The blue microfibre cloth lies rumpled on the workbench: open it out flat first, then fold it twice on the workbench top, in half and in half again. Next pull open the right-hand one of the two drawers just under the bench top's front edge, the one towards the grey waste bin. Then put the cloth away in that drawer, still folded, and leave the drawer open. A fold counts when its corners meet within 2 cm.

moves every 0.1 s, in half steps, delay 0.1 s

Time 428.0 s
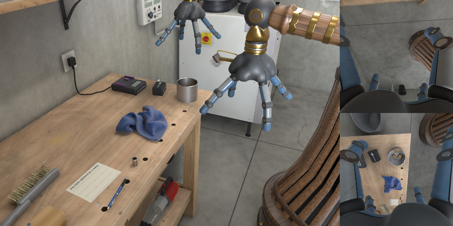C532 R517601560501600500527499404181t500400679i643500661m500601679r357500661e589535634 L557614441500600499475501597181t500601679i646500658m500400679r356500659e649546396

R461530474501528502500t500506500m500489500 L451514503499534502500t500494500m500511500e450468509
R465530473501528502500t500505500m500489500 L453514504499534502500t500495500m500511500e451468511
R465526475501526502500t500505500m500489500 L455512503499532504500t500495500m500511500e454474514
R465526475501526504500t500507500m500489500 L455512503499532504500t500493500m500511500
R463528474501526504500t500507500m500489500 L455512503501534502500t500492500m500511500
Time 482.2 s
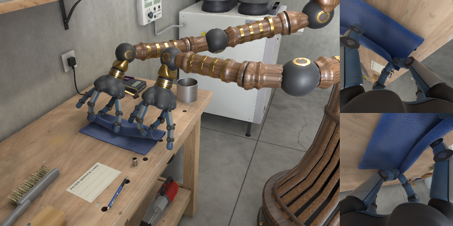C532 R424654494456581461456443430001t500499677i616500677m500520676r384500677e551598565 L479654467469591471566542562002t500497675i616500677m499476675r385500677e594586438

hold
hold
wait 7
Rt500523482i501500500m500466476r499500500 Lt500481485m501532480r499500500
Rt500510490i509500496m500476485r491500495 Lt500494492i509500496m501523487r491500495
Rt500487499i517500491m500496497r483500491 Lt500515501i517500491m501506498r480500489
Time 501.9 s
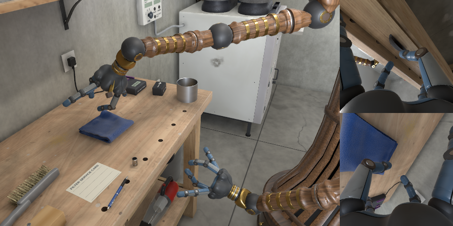C532 R429636494444582511437449558046t500467679i646500657m500533679r354500658e551588550 L515700472413469539471595513030t500525678i646500657m500475679r354500658e641650409

R551508482500476473500 L453480523
R551508482498476473500 L464484519
R552508480498476473500 L473486515
R551508482500478473500 L480488510
R551508482500478473500 L489494504
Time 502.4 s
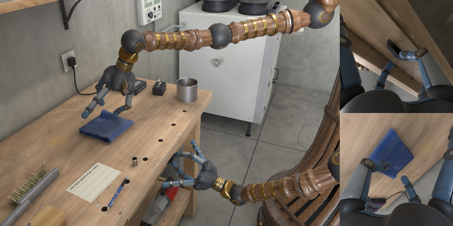C532 R442640488464593500415467541047t500466679i646500657m500533679r354500658e551588550 L503696478413469539471595513030t500525678i646500657m500475679r354500658e634648416

R549508483501478475500 L494496502
R532504488499486484500 L501496502
R514500498
R507498502
hold
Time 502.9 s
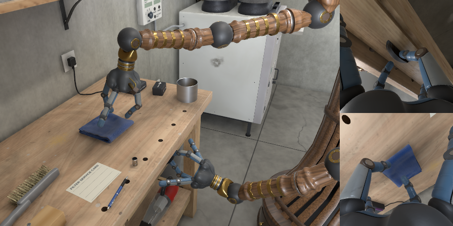C532 R450642485478597496407480530047t500466679i646500657m500533679r354500658e552586547 L502696478413469539472595513030t500525678i646500657m500475679r354500658e633648416

hold
hold
R504536501502500499500 Lt500496500m500504500
R503572503501500498500
R504574501501500498500 L500498500t500496500m500505500
R505556503 Lt500496500m500505500
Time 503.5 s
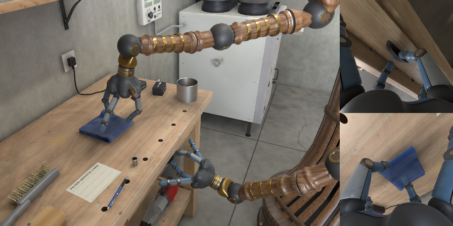C532 R450652485480598496406482530047t500466679i646500657m500533679r354500658e553589542 L502696479413469539472595513024t500522679i646500657m500478679r354500658e633648416

R507540502 Lt500498500m500500499
R505530503 Lt500495497i498500502m500508496r501500501
R505518503 Li496500503r502500502
R507508502 Lt500493497i496500504m500510496r503500503
R506508505 Lt500492497i496500503r504500503
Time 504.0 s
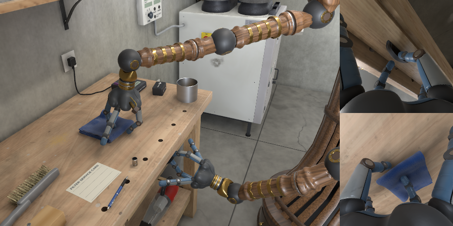C532 R450660484480598497406482530046t500468678i646500657m500533679r354500658e554591541 L502695479413469539471595513022t500521679i643500660m500480678r355500659e633648417

Rt500497501 Lt500491496i495500504m500510495r503500503
Lt500491495m500512494r503500502
Lt500490495i495500504m500513494r505500504
Rt500496502 Li495500503m500514493
Lt500489494i496500503m500515492r505500504
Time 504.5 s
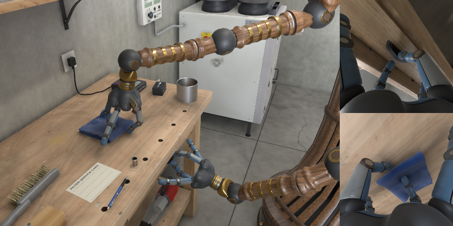C532 R450661484480598496406482530046t500468678i646500657m500534679r354500658e554591541 L502696478413469539471595513021t500520679i637500665m500480679r362500664e633648417

Rt500495502 Lt500488493i497500502m500516491
Rm500501500 Lt500487493i498500502m500518491
Rt500495503 Lt500486493i497500502m500519490
Rt500495503
Rt500494503 Lt500485491m500521488r501500501
Lt500484490i498500501m500522487r502500501
hold
Lt500483490i497500502m500524486r500500499
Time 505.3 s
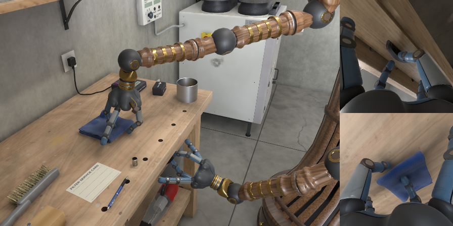C532 R450660484480598496406482530046t500468678i646500657m500534679r354500658e554591541 L502696478413468539471595513020t500520679i630500670m500480679r367500668e633648417

Rt500493503 Lt500482490m500525485r503500502
L501498502t500481489i497500502m500526484r505500503
Rt500492503 Lt500480488m500527483r507500504
hold
Lt500479487i497500501m500529481r504500502
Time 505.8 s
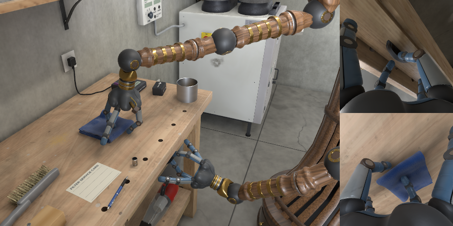C532 R450660484480598496406482530046t500468679i646500657m500534679r354500658e554591541 L502696479413468539471595513020t500520679i627500672m500480679r373500671e633648417

Rt500492503
L504498501t500477486i497500501m500531479r502500501
Rt500491503 L511498496i498500501m500532479r502500501
L517498495t500476485i498500501m500533478r503500502
L523498493t500475484i498500502m500534476r503500502
L530498489
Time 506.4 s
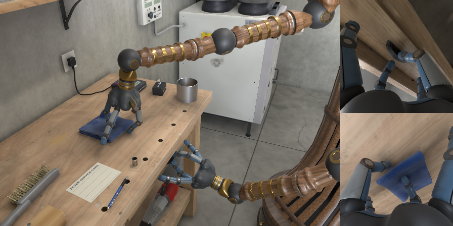C532 R450660484480598496406482530047t500466679i646500657m500534679r354500658e554591541 L503695478413469539472595513020t500520679i622500674m499481679r378500674e635648415

L538498486i497500502m501536473r503500501
R507510504 L549498481t500474483m500537472r503500501
L563498474t500473482m500538471
L574500469t500472482i498500501r502500501
R507508502 L581498465t500472481i497500501m500539470r502500501
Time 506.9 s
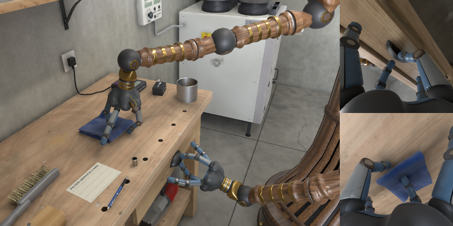C532 R450660484480598496406482530047t500467678i646500657m500534679r354500658e554591541 L515695473413469538472595513019t500520679i620500676m500481679r382500675e645649403

Rt500491503m499501501 L583498464
L585498464
L585498464e563496452
R507508504 L584498466e562494456
Rm500501501 L583498464e556488458
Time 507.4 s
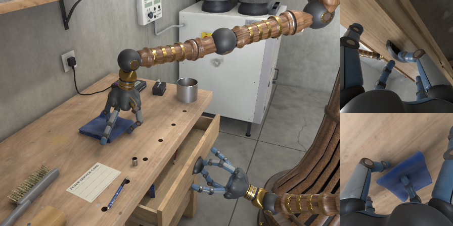C532 R450660484480598496406482530047t500467678i646500657m500534679r354500658e554591541 L537695463413469538472595513019t500520678i617500677m500481679r383500676e663648388

L583498464i499500500r501500501e554484458
Rt500491504 L583498464e553482461
Rm500501500 L581498465e550480466
L576498468e547480469
L568498471
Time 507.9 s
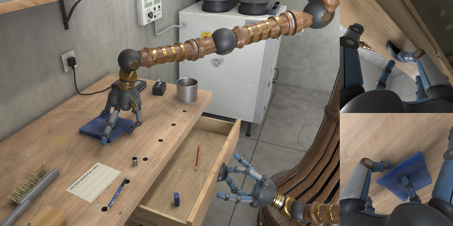C532 R450660484480598496406482530047t500467679i646500657m500534679r354500658e554591541 L560695453413469538472595513019t500520678i615500677m500481679r384500677e679643378

L559500474
Rt500491503 L550498478
L533498486
L515498493
hold
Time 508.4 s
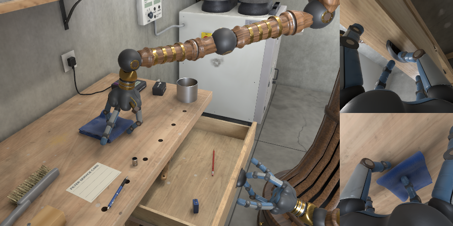C532 R450660484480598497406482530047t500467679i646500657m500534679r354500658e554591541 L573696447413468539471595513019t500520678i615500677m500481679r384500677e686640373

hold
Rt500498502m500497500 Lt500478487m499530479
Rt500503501m500495500 Lt500492496m500511494
Rt500504501m500494500 Lt500501500m500499500
Rt500505500m500494499 Lt500501500
Rt500505500m500493499 Lt500501499m500497500
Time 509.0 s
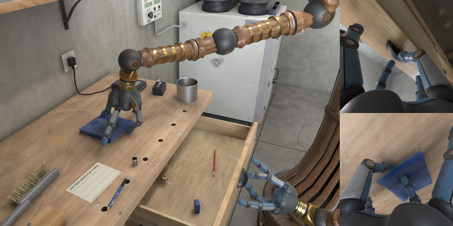C532 R450660484480598497406482530040t500471679i646500657m500531680r354500658e554591540 L573696447413468539471595513021t500522679i615500677m500482678r384500677e686640373

R504508505t500505500m500494499 Lt500501499m500496500
Rt500504501m500494500 Lt500505499i507500497m500491500r493500497
Rt500504501m500499500 Lt500509500i518500490m500488501r483500491
Rt500504500 Lt500507500i520500489m500492500r478500486
Rt500505500 Lt500503500i520500487r481500487
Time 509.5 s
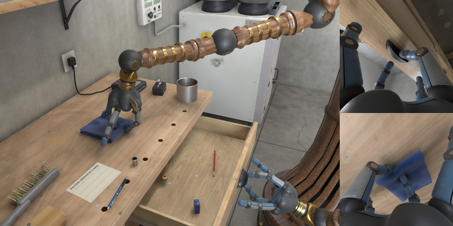C532 R450661484479598497406481530028t500479679i646500657m500527680r354500658e554592541 L573695447413469539471595513038t500529678i627500671m500472679r373500672e685640373

Rt500505500 Li514500490r488500491
Rt500504500 Li509500493r492500493
R506504505t500505500 Li505500496m500500501r495500496
Rt500505500 Li502500498r496500497
Rt500505500 Li501500499m500501500
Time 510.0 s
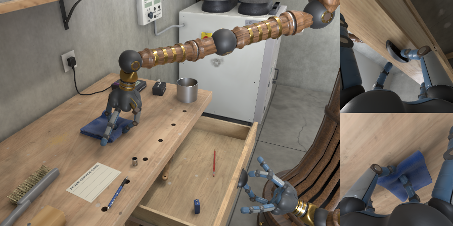C532 R450661484479598497406481530021t500486679i646500657m500527679r354500658e554592541 L573695447413469539472595513041t500530678i645500658m500469679r355500659e685640373

Rt500505500
Rt500505500 Li503500497r499500499
Rt500506500
Rt500507501
Rt500510498i500500501m500492497
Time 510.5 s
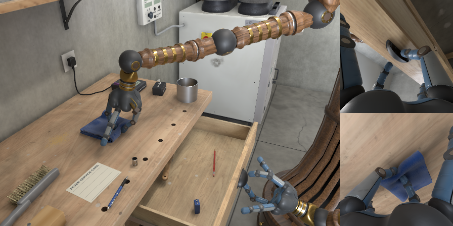C532 R450661484479598497406481530015t500493680i646500657m500528679r354500658e554592541 L573695447413469539472595513041t500530678i644500660m500470679r355500659e685640373

Rt500517488i496500504m500476488r504500503
Rt500525478i492500506m500461476r507500506
Rt500527477i492500506m500458472r508500506
Rt500526479i492500506r508500506
Ri492500506m500462474r508500506
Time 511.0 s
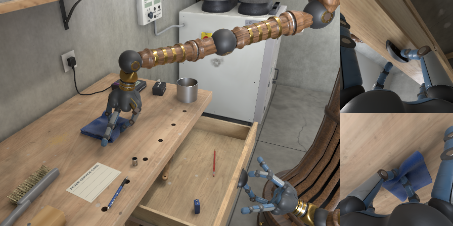C532 R450661484479598497406481530005t500498678i638500664m500523677r362500664e554592541 L573696447413469539472595513041t500530678i644500660m500470679r355500659e685640373

Ri492500505r508500505 L501500502
Ri492500505r508500505
R506502505i492500505r508500505 L502504501
Ri492500505r508500505 L502508501
Ri491500505r509500505 L506514500501500502500e504516511
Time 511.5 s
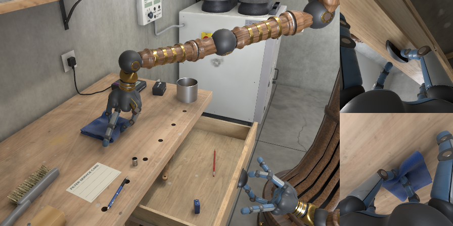C532 R450661484479598497406481530005t500498678i626500671m500523677r373500671e554592541 L573696447413469539472595513041t500530678i644500660m500470679r355500659e685640374

Ri491500504r508500504 L513518496502500506500e510526520
Ri493500503 L524522490503500510500e519536528
Rr506500503 L534524488506500513500e525544532
Rr506500503 L538522486507500517500e524544537
L536518487507500517500e517540536
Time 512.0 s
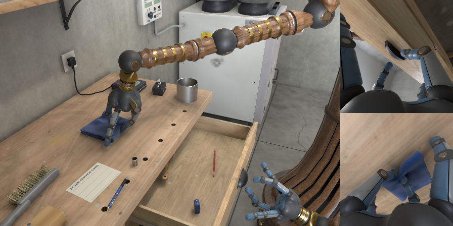C532 R450661484479598497406481530005t500498678i616500676m500523677r379500675e555592540 L579702444416460537464592516041t500530678i644500660m500470679r355500659e691650380

L527510492505500511500e510526526
L516506497502500506500e505514515
L506502500
L502500501501500502500
hold
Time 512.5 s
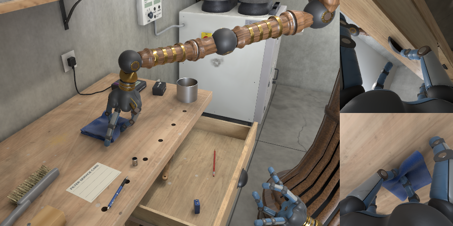C532 R450661484479598498406481530005t500498678i616500677m500523677r381501676e555591540 L584704442419453536457588519041t500530678i644500660m500470679r355500659e693653384

hold
R517490501498500499500e495504516
R534476500
R549476508501500496500
R563482514501500491500
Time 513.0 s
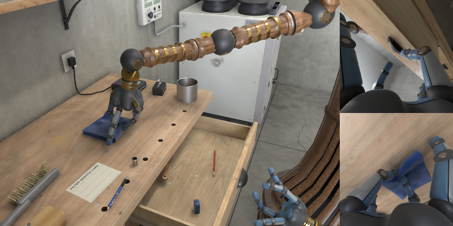C532 R454658484480598498406481530005t500498678i616500677m500523677r384500677e553596550 L584704442420453536457588519041t500530678i644500660m500470679r355500659e693653384

R577490518503498491500
R585494524505498488500e501536550
R587498524507498488500e502530541
R586498520507500488500
R586498507506500492500m500463475
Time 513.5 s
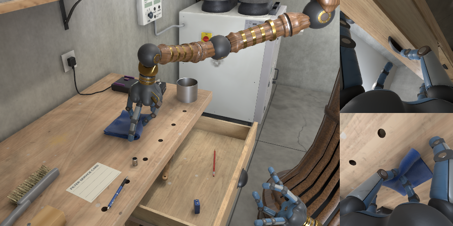C532 R476656489487599502405487528005t500497678i616500677m500523677r384500677e554608565 L584704442420453536457588519041t500530678i644500660m500470679r355500659e694653384

R586498495505500496500
R586498482507500502500e505514511
R585498472506500506500e495486516
R588502465507500510500e488466514
R588508465509500514500e483454507 L501498502
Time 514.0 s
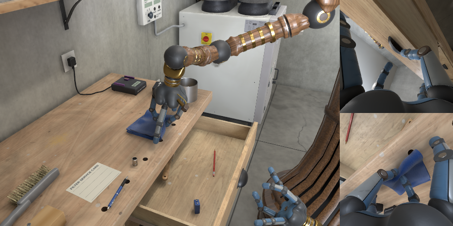C532 R499657484483598507406482527005t500498678i616500677m500523677r384500677e554610571 L584704442420453536457588519041t500530678i644500660m500470679r355500659e693653384

R589514464510500518500e482444497
R588522467510500520500e488456483
R581538471510500520500e500492466
R571554472508500519500e503500461
R556568479505500511500e503500463
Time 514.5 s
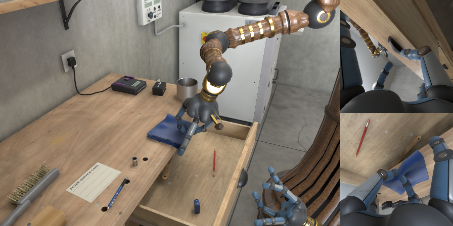C532 R521664474464592516411461525005t500498677i616500677m500523678r384500677e552602566 L584704442420453536457588519041t500530678i644500660m500470679r355500659e693653384

R541578485504500505500e508520472
R529584491499498496500e514542485
R520584496494498487500e515548502
R518572497490500480500e514544512
R520560496488500474500m500462474
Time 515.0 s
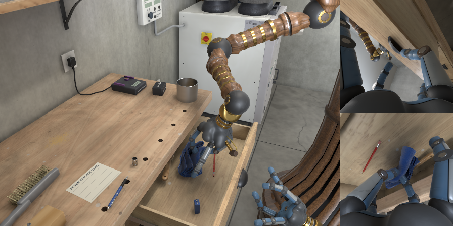C532 R530687470466593516411463525005t500498677i616500677m500523678r384500677e555611563 L584704442420453536457588519041t500530678i644500660m500470679r355500659e693653384

R523542493487500471500
R528530489484500469500
R536520487485500471500
R538514486487500472500
R523506493491500484500
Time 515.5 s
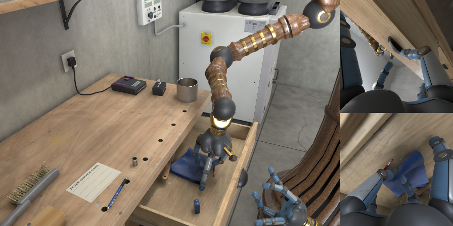C532 R539697466492600504404491528005t500497678i616500677m500522677r384500677e559621567 L584704442420453536457588519041t500530678i644500660m500470679r355500659e693653384

R508500500496500495500
hold
hold
hold
hold
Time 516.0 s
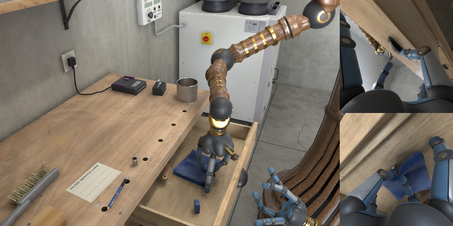C532 R541698465496600502404496528005t500497678i616500677m500522677r384500677e560622567 L584704442420453536457588519041t500530678i644500660m500470679r355500659e693653384

R499500502
hold
hold
hold
Rt500523483i503500499m500467478r497500498
Rt500505493i513500493m500481490r485500492
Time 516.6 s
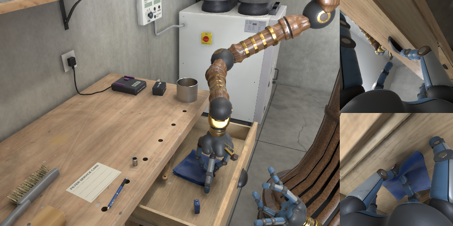C532 R541698465496600502404496528005t500497678i616500676m500522677r384500677e560622567 L584704442420453536457588519041t500530678i644500660m500470679r355500659e693653384

Rt500484500i524500486m500499499r476500485
Rt500480502i521500487m500506502r479500486
Rt500479501i515500489m500509503r484500489
Rt500485500i510500492r491500493
Rt500495499m500503501r494500495
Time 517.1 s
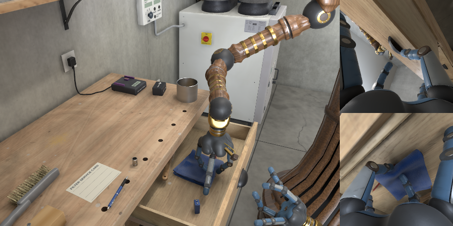C532 R541698465497600502404496528036t500471679i642500660m500527678r357500660e560622567 L584704442420453536457588519041t500530678i644500660m500470679r355500659e693653384

Rt500501500
Rt500504499i499500500m500496498r499500499
Rt500509497i496500503m500488495r505500504
Rt500512494i493500506m500482491r508500506
Ri492500506m500486493r508500506
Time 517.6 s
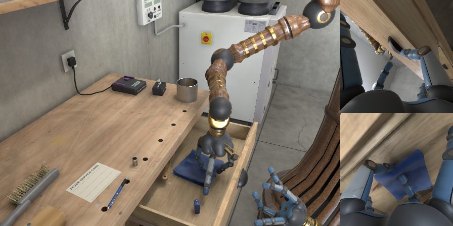C532 R541698465497600502404496528019t500479676i643500660m500517674r359500661e560622567 L584704442420453536457588519041t500530678i644500660m500470679r355500659e693653384

Rt500503499i492500506m500495498r508500506
Rt500497502i492500506m500503503r508500505
R501496502t500496503i492500505m500506504r508500505
R499492502i492500505m500506503r507500504
R497482505t500498502i492500505m500505503r503500502e493486498
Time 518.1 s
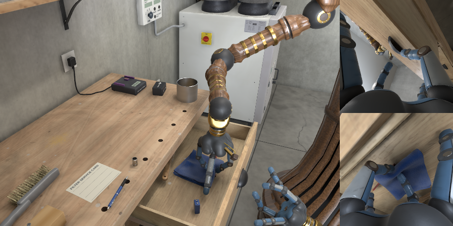C532 R540697465497600502404496528019t500478676i630500669m500517675r370500669e559622567 L584704442420453536457588519041t500530678i644500660m500470679r355500659e693653384

R495470506t500498501i499500501m500504502r500500501
R494458506t500498501i504500498r497500499
R494450506t500496501i518500487m500507502r483500488
R493440504t500496501i516500488
R493432504i513500490e485464498
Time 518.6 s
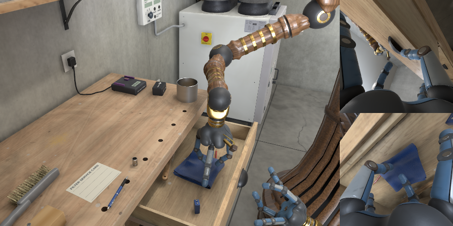C532 R539685466496600501404496528031t500474678i640500662m500525678r358500661e557616569 L584704442420453536457588519041t500530678i644500660m500470679r355500659e693653384

R495420506e482456497
R497406505e484454495
R499398502e485452492
R499394502e483442491
R499394502e477416494
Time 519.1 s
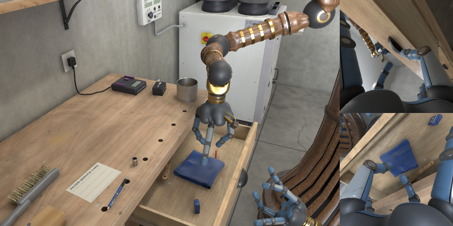C532 R537659467496600501404496528034t500473679i646500658m500527679r354500658e552602569 L584704442420453536457588519041t500530678i644500660m500470679r355500659e693653384

R499394502e479406494
R501416502e487426491
R501460502e494462495
Re499492496
hold
